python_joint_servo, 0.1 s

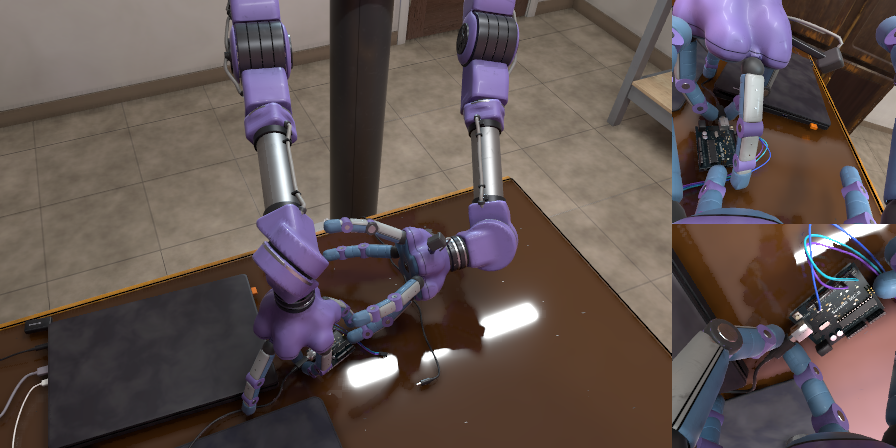R joints 56 2 26 32 -98 -4, 758 -273 21, 1 3 -100, 84 54 2, 5, tips 0 -13 178, 116 0 177, 0 12 178, -116 0 177. L joints 45 -13 21 -123 85 -160, 678 -183 111, 7 -99 -9, -37 -11 92, 195, tips 0 110 179, 110 0 179, 2 -110 179, -110 0 179. Camera 1271 -327 904, -67 14 -73, 20 98 1
right.servo_j([0.975, 0.029, 0.458, 0.566, -1.714, -0.078])
right.gripper.move(0.005)
right.move_thumb(0.000, -0.013, 0.178)
right.move_index(0.116, 0.000, 0.177)
right.move_middle(0.000, 0.012, 0.178)
right.move_ring(-0.116, 0.000, 0.177)
left.servo_j([0.781, -0.235, 0.363, -2.143, 1.485, -2.791])
left.gripper.move(0.195)
left.move_thumb(0.000, 0.110, 0.179)
left.move_index(0.110, 0.000, 0.179)
left.move_middle(0.002, -0.110, 0.179)
left.move_ring(-0.110, 0.000, 0.179)

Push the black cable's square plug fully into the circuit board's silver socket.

right.servo_j([0.964, 0.023, 0.475, 0.573, -1.724, -0.068])
right.gripper.move(0.000)
right.move_thumb(0.000, 0.013, 0.160)
right.move_middle(-0.001, -0.025, 0.148)
left.servo_j([0.784, -0.238, 0.343, -2.132, 1.503, -2.815])
left.move_middle(0.000, -0.112, 0.178)
